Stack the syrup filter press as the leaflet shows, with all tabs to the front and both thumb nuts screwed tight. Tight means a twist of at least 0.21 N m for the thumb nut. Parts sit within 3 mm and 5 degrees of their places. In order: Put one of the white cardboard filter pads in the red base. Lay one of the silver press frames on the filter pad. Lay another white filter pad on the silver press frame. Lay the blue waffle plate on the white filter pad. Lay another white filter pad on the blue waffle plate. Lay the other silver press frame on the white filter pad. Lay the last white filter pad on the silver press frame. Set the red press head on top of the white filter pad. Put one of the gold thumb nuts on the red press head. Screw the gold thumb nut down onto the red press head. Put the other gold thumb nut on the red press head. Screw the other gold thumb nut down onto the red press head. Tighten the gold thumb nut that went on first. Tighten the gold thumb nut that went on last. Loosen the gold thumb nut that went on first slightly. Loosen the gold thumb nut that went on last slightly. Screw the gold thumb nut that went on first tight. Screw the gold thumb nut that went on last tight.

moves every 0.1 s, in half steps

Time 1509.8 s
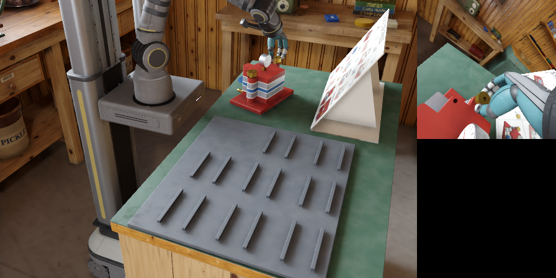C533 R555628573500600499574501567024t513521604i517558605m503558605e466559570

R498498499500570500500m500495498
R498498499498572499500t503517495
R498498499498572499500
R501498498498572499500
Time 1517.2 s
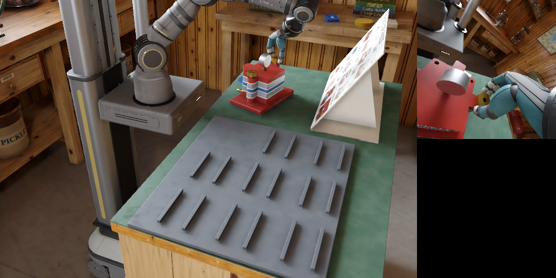C533 R555628572502600500454501589027t513519605i518559605m503559605e496575574

Rt500504499i500498499m500501500
Rt501511497i500495498m500500499
Rt501518495i499490497m500497499
R500498500
R500498500500506500500t501517495i499488497m500494499
R500498500500514500500t502517495
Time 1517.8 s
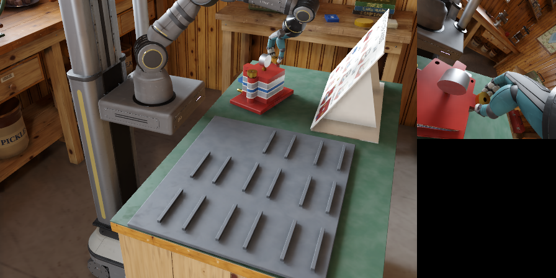C533 R555628572502600499455501589024t513521604i518557605m503558605e496575574

R500498500500526500500
R502498501500538500500
R502498501500550500500e472478505
R501498498500560500500
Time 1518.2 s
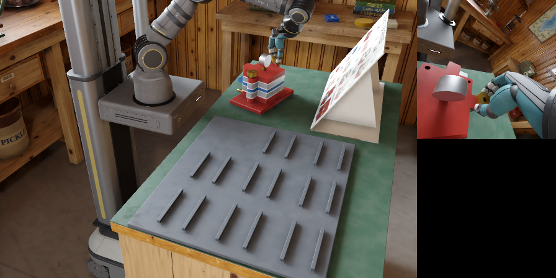C533 R555628572501600499473501596023t514521604i518557605m503558605e493572574

R501498498500568500500
R501498498500572500500
R501498498501572498500
R501498498501572498500t500517495
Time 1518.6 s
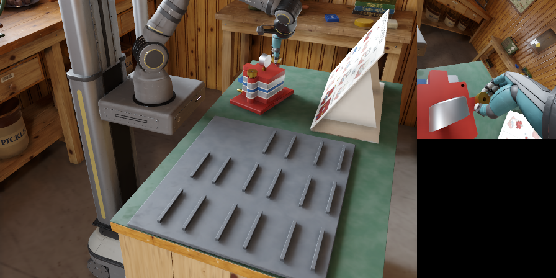C533 R555628572501600499514501599023t514521604i518557605m503558605e485567574

R503498499500570500500
R503498499500572500500
R503498499500570500500
R501498498500572500500
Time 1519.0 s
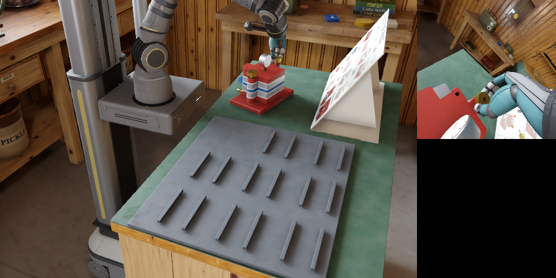C533 R555628573500600498554501584023t514521604i518557605m503558605e474561573

R501498498500572500500
R502498496500572500500
R502498496500570500500
R500498496500570500500
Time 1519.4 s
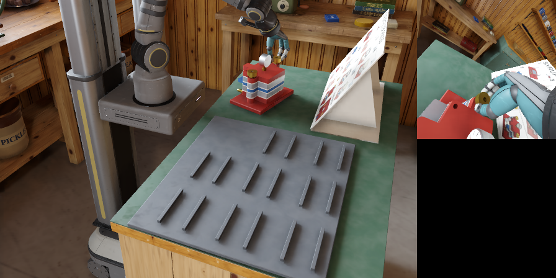C533 R556628573499600498584502555023t513522604i518557605m503558605e463558568

R500498496500572500500
R502498496500572500500
R502498496499572497500t500516496m501494498
R502498496499572497500
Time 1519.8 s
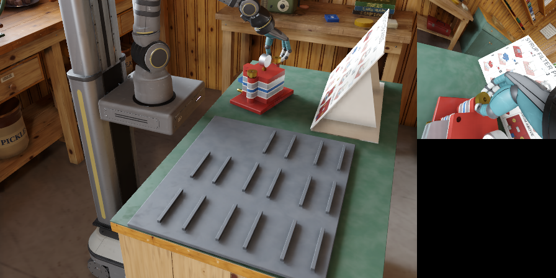C533 R556628573498600499599502515023t513522604i518557605m503558605e456558565

R500498496498572499500
R500498496500572500500
R500498496500572500500
R498498495500574500500
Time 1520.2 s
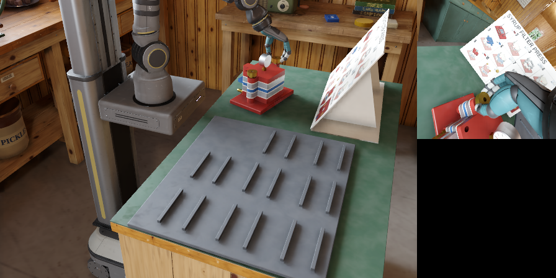C533 R556628573499600499598501479023t513522604i518557605m504559605e456558566

R498500495500574500500
R498498495500574500500
R498498495500574500500
R498500495499574502500
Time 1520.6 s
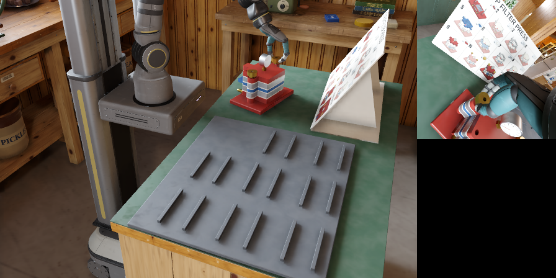C533 R557628573499600500577501436023t513522604i518558605m504559605e460558570

R497500497499574502500
R497498497499572502500
R495498498499570502500e546514540
R495498496499564502500
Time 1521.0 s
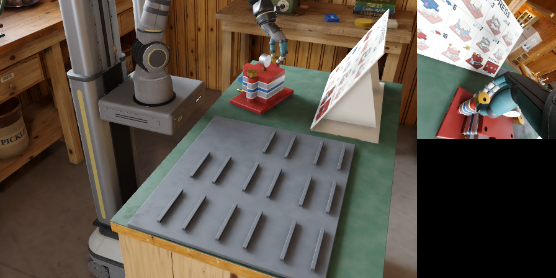C533 R557628572499600501548501412023t513522604i518557605m504559605e468560575

R495500496499554502500
R495500496499542502500t500516495m500493497
R495500498499528502500
hold
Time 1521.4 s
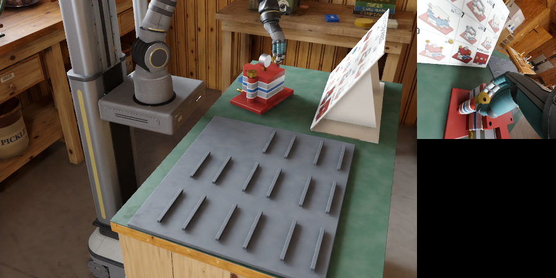C533 R557628572499600501520501402023t513522604i518557605m504558605e474562580

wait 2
Rt499512496i499491498m500495498
Rt500504499i500497499m500498499
Rt500499500i500501500m500501500
Rt500499500i500501500m500501500
Rt500498500i500502500m500502500
Rt499498500i500502500m500502500
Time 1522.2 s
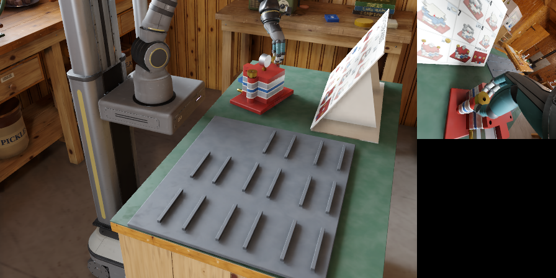C533 R557628572499600500516500401027t514520604i518560605m504560605e474563580

Rt499493500i499506500m500506500
Rt499491500i499509500m500508500
Ri499508500m500506500
Rt500496500i500503500
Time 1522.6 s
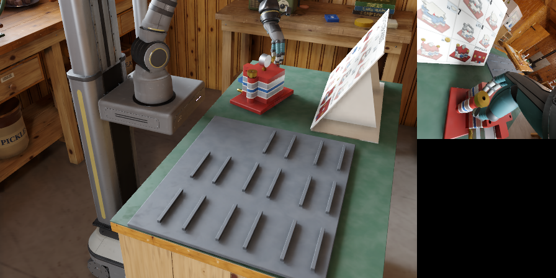C533 R556628572499600500516500401042t513512605i518568605m504567605e474563580

hold
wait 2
R499498497500488500500
R499498497500474500500
R499498497503454499500
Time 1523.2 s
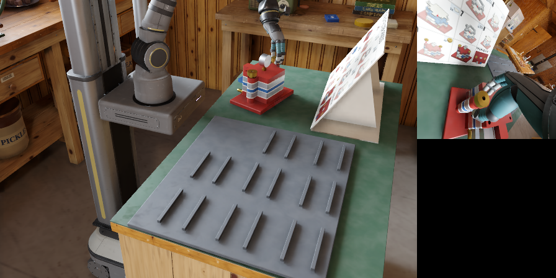C533 R556628572498600500522501402044t513511605i518568605m504568605e473562580

R500500500502436501500
R501500498500418500500
R501500498500406500500
R499500497501400498500
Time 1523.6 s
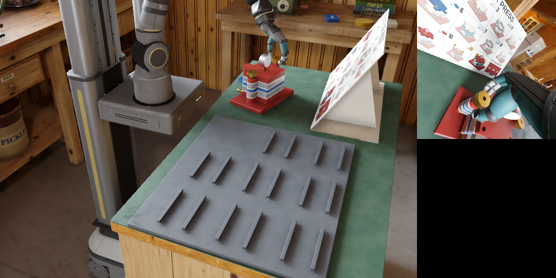C533 R556628572498600500561501421044t513511605i518568605m504568605e465559573

R499500497503398499500
R499500497500398500500
R500500496500398500500
R500498496500402500500
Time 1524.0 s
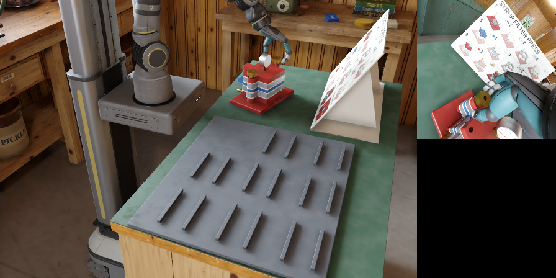C533 R556629573498600499595502470044t513511605i518568605m504568605e456558567

R502498496503406499500
R502498496503408499500
R501498498501406498500
R501498498500404500500
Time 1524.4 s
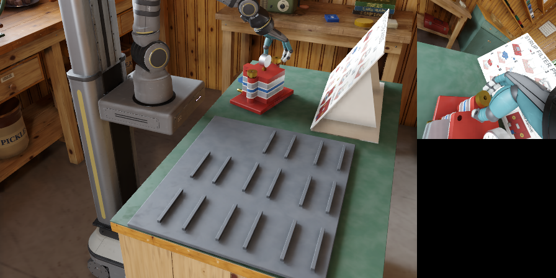C533 R555629572498600499598502518044t513511605i518568605m504568605e457558565

R502496501501400498500e566510544
R504496502503396499500
R504496502502394496500
R503496499501394498500
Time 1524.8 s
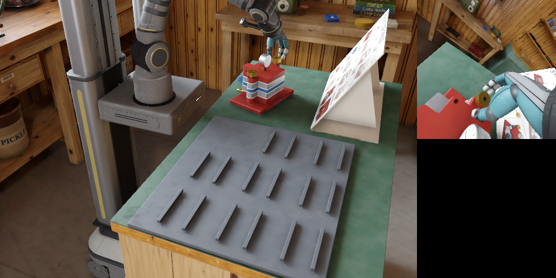C533 R555628573500600498566502575044t513511605i518568605m504568605e470560573

R501500498503394499500
R499502497502396501500
R499502497502396501500
R499500497502402501500
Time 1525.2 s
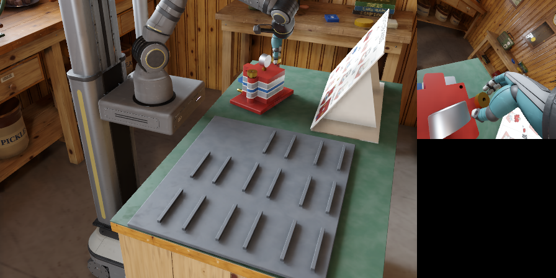C533 R555628572502600498510502600044t513511605i518568605m504568605e486567576

R501500498501410503500
R501502498501424503500
R501502498500442500500
R501502498500462500500
